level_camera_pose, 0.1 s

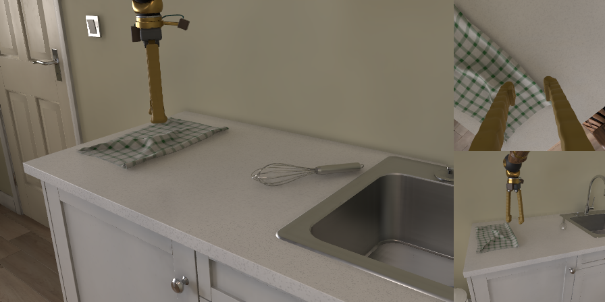R -199 337 1250, -1 100 0, 21 1 -98, 60. Camera 1377, -2 34 94, 100 5 0
R450584563499600500521501402060

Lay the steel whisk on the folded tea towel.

R462583558500600500521500402060
